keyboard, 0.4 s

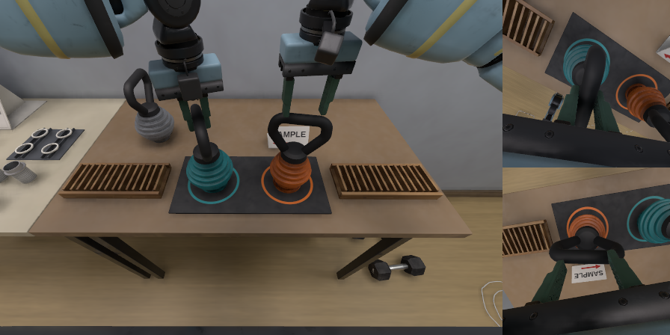R 104 222 336, 1 100 -1, -100 1 -8, 63. L -109 257 337, 0 100 0, 95 0 31, 23. Base. Head 0 50. Camera 1250, 0 77 64, 100 0 0

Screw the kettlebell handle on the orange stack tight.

R> d1 f29 q37 L> f1 s1 e50 x23
